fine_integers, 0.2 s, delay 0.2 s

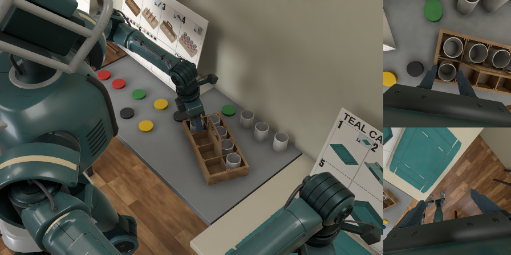R 500 -344 343, 0 0 -100, 0 -100 0, 110. L 371 299 59, 19 5 -98, 24 -97 0, 47. Base. Camera 269 -727 1124, 6 68 -73, 100 -8 1
50017,-34411,34306,-31411,18,6,11000,37115,29932,5884,-30803,-3747,-3009,4720,0,0,0

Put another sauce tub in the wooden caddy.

50011,-34417,34309,-31410,19,4,11000,38287,30183,11676,-30799,-3748,-3021,4720,3,3,-1
